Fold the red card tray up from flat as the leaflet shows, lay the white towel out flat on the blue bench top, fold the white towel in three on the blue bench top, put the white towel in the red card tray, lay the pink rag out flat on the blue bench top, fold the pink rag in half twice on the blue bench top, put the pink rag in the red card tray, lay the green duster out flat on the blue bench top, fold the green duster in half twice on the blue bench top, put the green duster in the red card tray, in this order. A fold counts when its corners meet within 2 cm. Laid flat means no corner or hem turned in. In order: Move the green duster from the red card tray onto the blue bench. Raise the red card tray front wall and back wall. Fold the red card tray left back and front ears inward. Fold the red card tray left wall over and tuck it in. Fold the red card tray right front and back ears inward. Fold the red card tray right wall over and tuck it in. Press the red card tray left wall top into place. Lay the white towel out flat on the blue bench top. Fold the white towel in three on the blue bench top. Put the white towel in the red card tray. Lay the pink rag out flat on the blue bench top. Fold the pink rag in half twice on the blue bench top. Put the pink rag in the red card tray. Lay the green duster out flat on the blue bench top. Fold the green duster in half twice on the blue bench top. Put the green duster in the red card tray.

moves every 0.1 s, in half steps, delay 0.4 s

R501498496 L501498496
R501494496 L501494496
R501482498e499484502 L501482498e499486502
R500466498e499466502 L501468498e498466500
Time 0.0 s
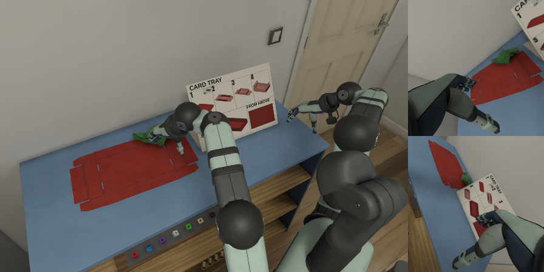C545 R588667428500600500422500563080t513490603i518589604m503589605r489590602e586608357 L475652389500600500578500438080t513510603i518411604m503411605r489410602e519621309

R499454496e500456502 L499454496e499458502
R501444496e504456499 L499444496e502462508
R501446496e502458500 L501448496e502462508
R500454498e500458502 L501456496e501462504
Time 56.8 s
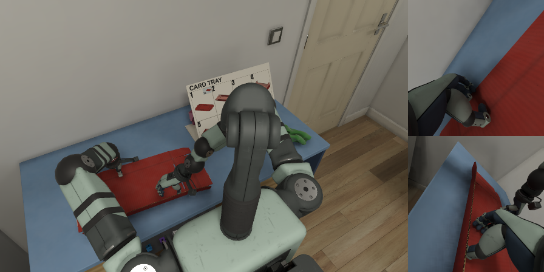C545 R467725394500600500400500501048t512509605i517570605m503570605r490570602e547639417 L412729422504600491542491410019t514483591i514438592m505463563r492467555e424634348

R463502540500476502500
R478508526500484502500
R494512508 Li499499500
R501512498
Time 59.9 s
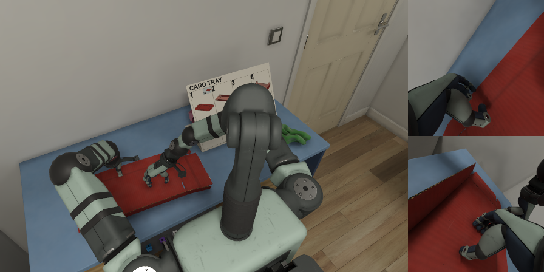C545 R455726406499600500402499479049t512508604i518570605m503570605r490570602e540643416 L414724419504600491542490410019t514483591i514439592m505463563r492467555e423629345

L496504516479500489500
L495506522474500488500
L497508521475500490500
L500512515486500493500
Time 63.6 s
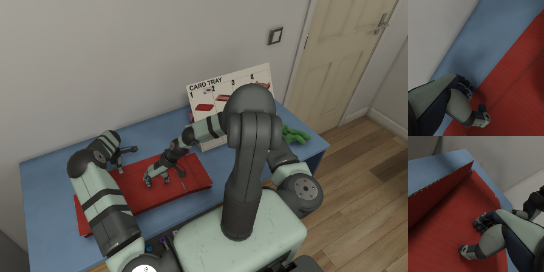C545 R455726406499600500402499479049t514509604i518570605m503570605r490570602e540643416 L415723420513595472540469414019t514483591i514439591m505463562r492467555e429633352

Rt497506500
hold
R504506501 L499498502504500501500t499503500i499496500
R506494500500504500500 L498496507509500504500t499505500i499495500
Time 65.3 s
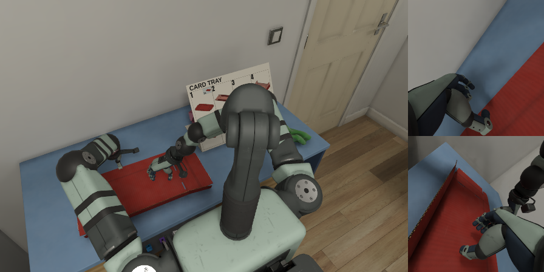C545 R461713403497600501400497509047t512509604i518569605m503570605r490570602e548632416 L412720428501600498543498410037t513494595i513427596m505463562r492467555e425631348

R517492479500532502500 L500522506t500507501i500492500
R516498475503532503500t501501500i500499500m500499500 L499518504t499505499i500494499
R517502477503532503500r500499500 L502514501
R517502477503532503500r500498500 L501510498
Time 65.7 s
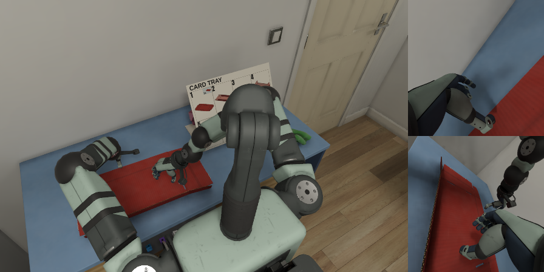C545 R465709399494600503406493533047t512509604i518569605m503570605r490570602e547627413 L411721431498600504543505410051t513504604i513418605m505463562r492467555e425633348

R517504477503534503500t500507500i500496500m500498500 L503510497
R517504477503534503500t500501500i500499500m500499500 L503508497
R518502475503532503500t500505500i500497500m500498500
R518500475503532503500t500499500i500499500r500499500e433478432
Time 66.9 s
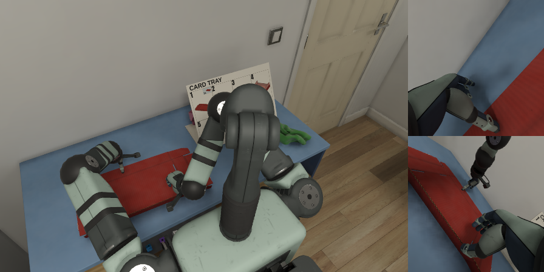C545 R475710387492599513445484582041t513513605i517566605m503567605r490567602e516617389 L411726432498600505543505410060t513510603i513411604m505463562r492467555e426637350

R502524500e486526503 Lt502500500
R501528506
R502528508
R499528504e488532511
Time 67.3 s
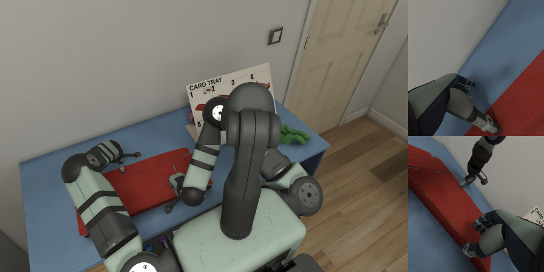C545 R476711385492598516455482587040t513513605i517566605m503566605r490566602e510618381 L411726432498600504543505410061t512511603i513411604m505463562r492467555e426637350

R498524500
Lt501498500
R502502500
hold
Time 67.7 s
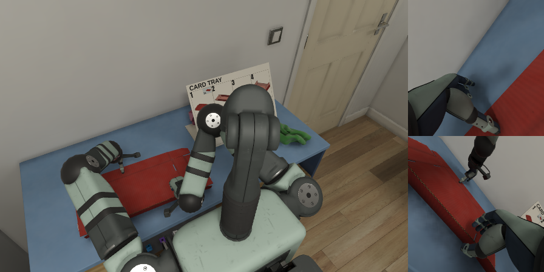C545 R476717387492598516456483588040t513513605i517566605m503566605r490566602e507624383 L411726432498600504543504410062t512512603i513411604m505463562r492467555e426637350

hold
Lt501498500
Lt503497501
Lt502496501
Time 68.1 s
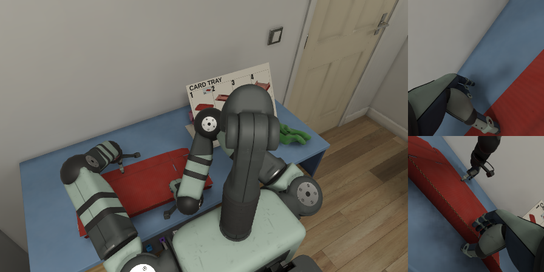C545 R476719387492598516455483588040t513513605i517566605m503566605r490566602e506626384 L411726432498600504543505410061t513511602i513411604m505463562r492467555e426637350

Lt502495502
Lt501493502
Lt501493502
Lt501494501
R502500500
Lt501496500
hold
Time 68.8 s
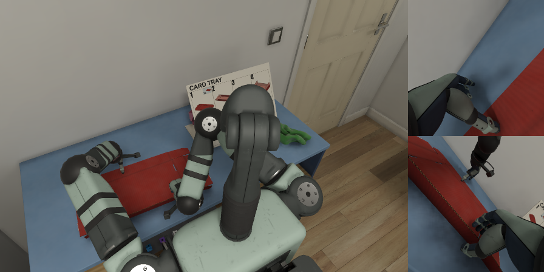C545 R476719387492598516455483588040t513513605i517566605m503566605r490566602e506626384 L411726432498600504543504410060t513510603i513411604m505463562r492467555e426637350

hold
Lt500498500
hold
hold
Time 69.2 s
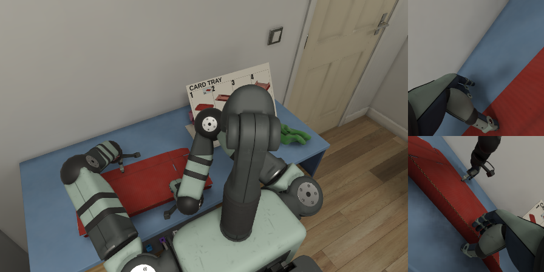C545 R476720387492598516455483588040t513513605i517566605m503566605r490566602e506626384 L411726432498600504543504410058t514508603i513411604m505463562r492467555e426637350

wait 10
Rm500499500 L503502497505500503500
Rt500504500i500496500m500496500r500496500 L503502495509498504500
Rt500505500i500495500m500495500r500495500 L503502495
Ri500495500m500495500 Lt499498500
Rt500504500i500495500m500495500r500495500
Rt500504500i500495500m500495500r500495500
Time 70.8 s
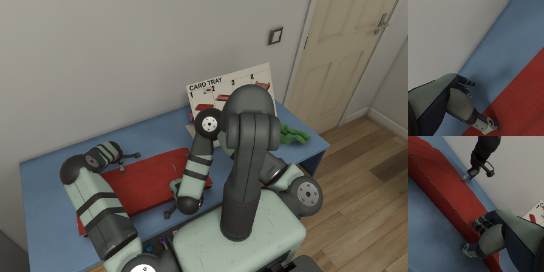C545 R476719387492598516455483588038t513514605i517565605m503565605r490566602e506626384 L411726431497600507544507410058t513508602i513411604m505463562r492467555e425636349

Rt500504500i500495500m500495500r500495500
Rt500504500i500495500m500495500r500495500
Rt500504500i500495500m500495500r500495500
Rt500505500i500495500m500495500r500495500 Lt500499500
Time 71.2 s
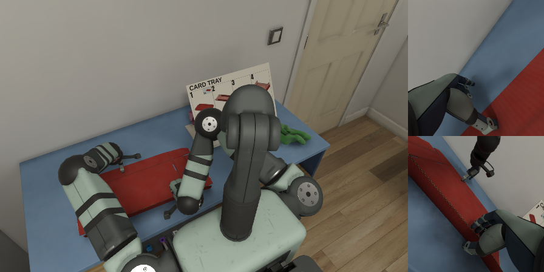C545 R476720387492598516455483588027t513519605i517559605m503558605r490559602e506626384 L411726431497600507544508411057t513507602i513411604m505463562r492467555e425636349

Ri500495500m500495500r500495500
Rt500505500i500495500m500495500r500495500
Rt500505500i500495500m500495500r499495500
Rt500505500i500495500m500495500r500495500
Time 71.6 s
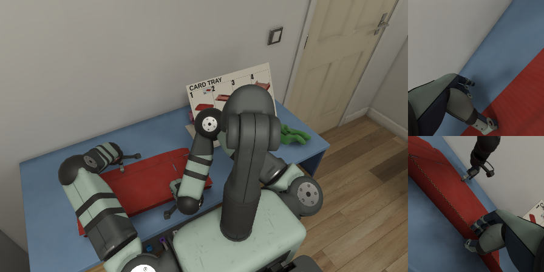C545 R476720387492598516455483588016t513524605i517553605m503552605r490553602e506626384 L411726431497600507544508411057t513507602i513411604m505463562r492467555e425636349

Rt499505500i500495500m500495500r500495500
Rt499505500i500495500m500495500r500495500
Rt500505500r500496500
Rt500504499i500497499m500498499r500496500
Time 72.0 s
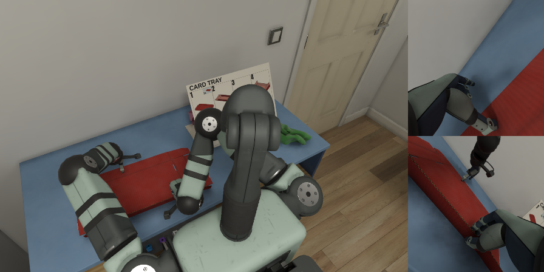C545 R476720387492598516455483588005t513529605i517547606m503547605r489548602e506626384 L411726431497600507544508411057t513507602i513411604m505463562r492467555e425636349

R502492501496500499500t501511496i500493497m501497498r500495500
R501480504493500498500t502518491i499490495m501495496r500497499e525474516
R500466508488502495500t503521491i499489495m501494497r501496498e541454516 Lt500499501
R497456511483500492500m500494497r501495498e557442521
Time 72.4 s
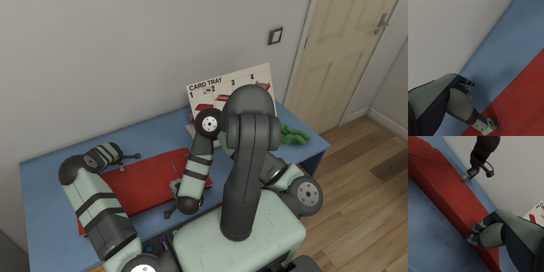C545 R476719387492598516455482588000t513532605i518544606m503544606r490543603e506626384 L411726431497600507544508411057t513507602i513411604m505463562r492467555e425636349

R494448516481500490500i499489496r501496498e568442524
R492446518479500491500
R491446523479500489500t502521491r501496498
R490444525477500489500
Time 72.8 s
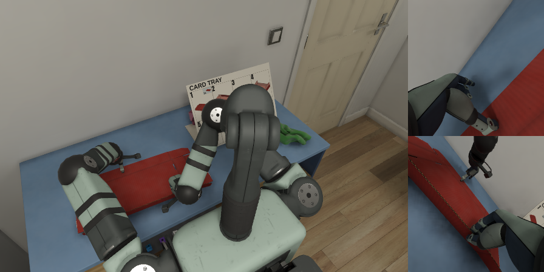C545 R475713388497600507455492589000t513533604i518542605m504543605r489542603e515617387 L411726431497600507544508411058t513508602i513411604m505463562r492467555e425636349

R487446530477500489500
R486450534479500489500
R484454535479500489500
R483456537479502489500
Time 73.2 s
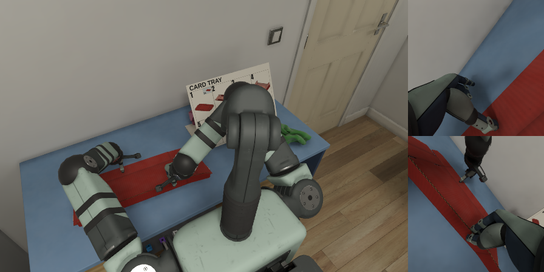C545 R473701393505599491455510589000t513533605i518542606m503543605r489542603e529610394 L411725431497600507544508411058t513508603i513411604m505463562r492467555e425636349

R482460535481500490500
R484466533483500490500 Lt501499500
R483472531483500492500
R486480526486500493500
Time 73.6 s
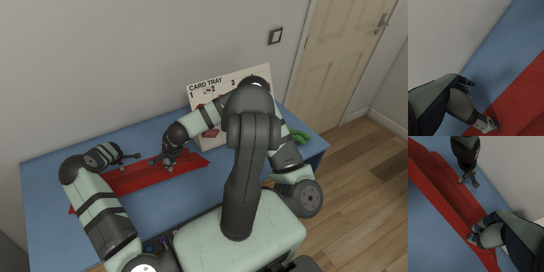C545 R469691400513596475457529586000t513533605i518542606m503542605r489542603e534609396 L411725431497600507544508411058t513508603i513411604m505463562r492467555e425636349

R492488517
hold
hold
hold
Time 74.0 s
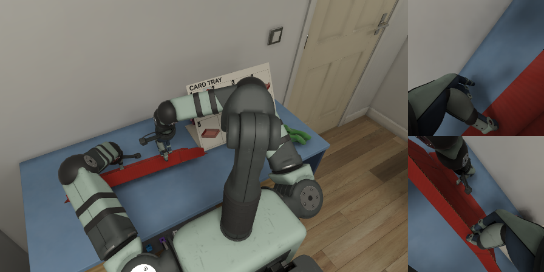C545 R466685406519591463459542581000t513533605i518542606m503542605r489542603e531609395 L411726431497600507544508411058t513508603i513411604m505463562r492467555e425636349

hold
Ri498489495m501496498r501495497
R500500500
hold
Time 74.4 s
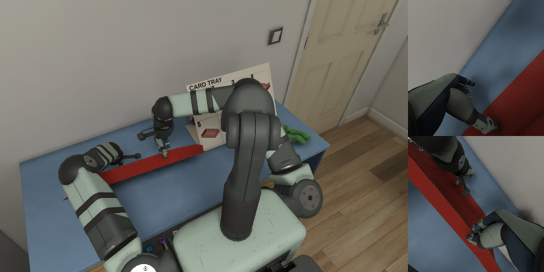C545 R466684407519591462459542581000t513533604i518542606m503542605r489542603e530610394 L411726431497600507544508411058t513508603i513411604m505463562r492467555e425636349

hold
hold
Lt501499500
hold
hold
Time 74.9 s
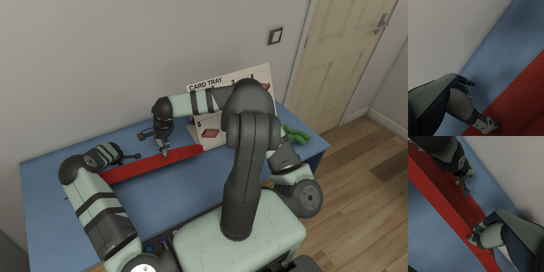C545 R465685407519591462459542581000t512533604i515542605m504543605r489542602e530610394 L411726431497600507544508411058t513508602i513411604m505463562r492467555e425636349

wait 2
L502492500
R501502498 L500480502500502502500t501494502i500504501
R507508488505502503500 L501470504496500499500
R515514476512502505500 L501468504491500496500t500495502i500501500
R520522464516500506500 L501466504488500495500t499498501i500501501
R520530458519500510500 L500466502486500493500t499498498i500505500
R522538457521500511500 L500480498486500493500t499497497i500508498
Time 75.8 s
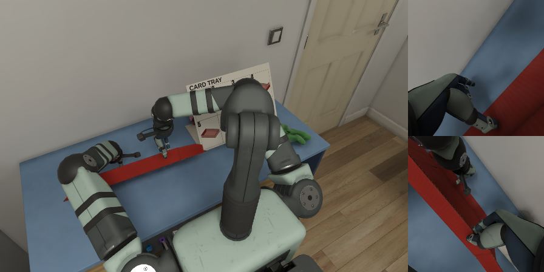C545 R465686406518591463459541581000t512533604i515542605m504543605r489542602e531610395 L411722432498600505544506410052t514504604i513414605m505463562r492467555e425634349

R521544460521500511500 L501494496488500495500t500496501i500507502m500500499
R520544464521500511500r500498499 L502502493488500495500t500501499i500500499m500500499
R516542467521500511500 L502502491488500495500t500498495i500502495m500500501
R515546469521500509500 L504500491488500495500t500498493m500500501
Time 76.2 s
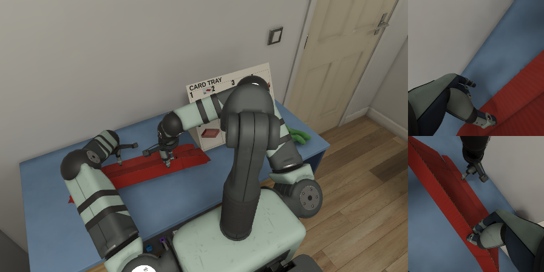C545 R469692399512597477456526586000t512533604i515543605m504542605r490540602e534608395 L411717432502600495544495410046t513500603i513420605m505463562r492467555e428632350

R515550471521500509500e448524482 L504500493488500495500t499497493i500503493
R515552476521500509500 L504500493488500495500t500496493i500503494
R514548480519500510500i501487494 L502500493488500495500t500495494i500504494
R512544483517500508500 L502500491488500495500t500495495i500505494
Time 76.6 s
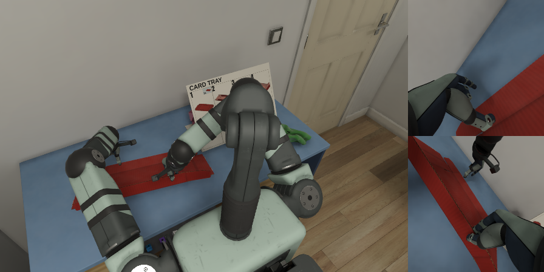C545 R472702392504600493455508589000t513534604i515543606m504542605r489540602e527609392 L411717431507599487543485411041t513497600i513424601m505463563r492467555e430633352

R510536483514500507500 L504500491488500495500t500495497i500505496
R507520488510500506500e469532491 Lt500499500i500501500
R503506495e493532520 Lt500496499i500503500m500500499r500499499
Re502530532 Lt500498499i500500499r500499500
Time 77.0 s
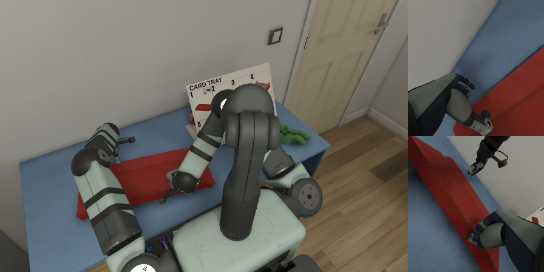C545 R475713388497600507455492589000t512534604i514543605m504542605r489540602e515615385 L411717429511597478542475413033t513492592i513429594m505463563r492467555e432635354

R504508499502502501500 L503498497496500499500t500497499i500503498
R505516497507500502500t502520491i502486494m500497499 L503500495491500496500t501496500i501503499r500500501
R505516495507500502500 L504502491488500495500t501496500i501505500
R505510495505500503500 L504500491488500495500i501505500
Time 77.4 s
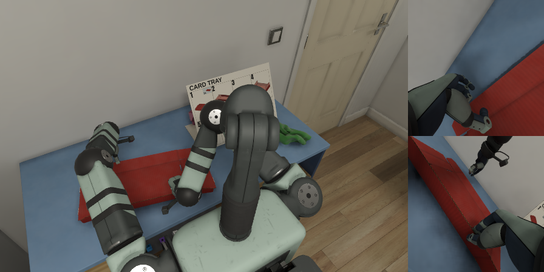C545 R475716387494599511455487588000t513534604i514543605m504542605r489540601e511622386 L412717428512596475542472414028t513488591i513432592m505463562r492466555e433636355

R503504497t500520491i499489495 L504498493t500501500i500501500
L503500495498500499500t500498499i500503499r500500499
Ri497490496 Lt500501500i500501500m500500501r500501500
hold
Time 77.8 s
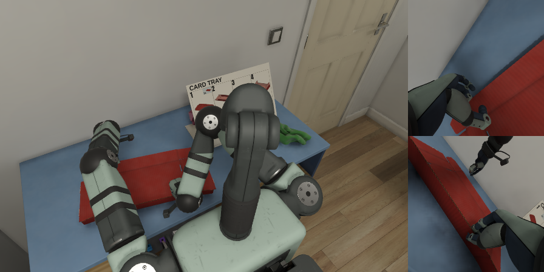C545 R475719387492599515456483588000t514533604i519543606m504542605r489540601e506625383 L412718427516593467541464416022t514484591i514436591m505463562r492466556e436639358

Lt500497499i501505499m500500499r500500499
Ri499487494 Lt500499500i500500501m500500499r500499500
L504496499i500499500m500500499
L506496499m500500501r500500501
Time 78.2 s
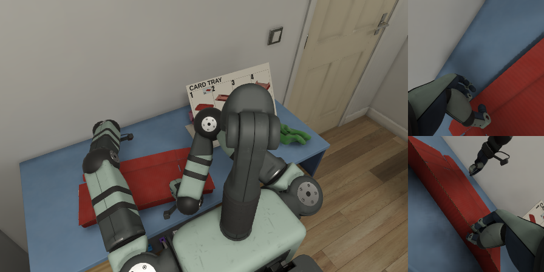C545 R475719387492598516455483588000t514534604i517544606m504542605r489540602e506625383 L412718427517593466540462417021t514484590i514438591m505463563r492467556e436639358

Li500499500
Ri501486494m500496498
hold
hold
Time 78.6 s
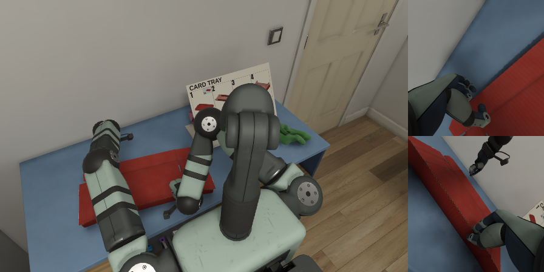C545 R475719387492598516455483588000t513534604i515543605m503542605r489540602e506625383 L412718427517593466540462417019t514483590i514438591m505463562r492466555e436639358

Rt499512495i499492497m500498499r500499500
Rt499502499i498498499m501500500r501500500
Rt499500500i498500500m500501500r500501500
Rt499500500i499501500m500501500
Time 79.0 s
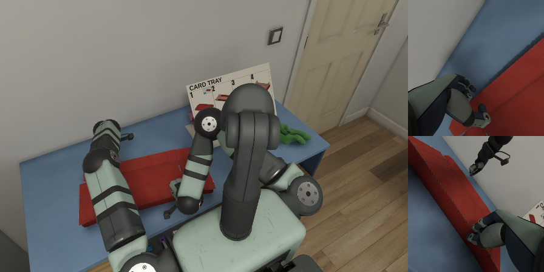C545 R476719387492598516455483588000t514534604i519543606m503542605r489540601e506625383 L412718427516593466540463417020t514483590i514438591m505463563r492466556e436639358

Rt499500500i499501500m500502500r499502500
Rt500500499i499501499
Rt500497499i499505499m500504500r500505500
Rt500492499i499511499m500509500r500510500
Rt499488500i500512500m500512500r500513500
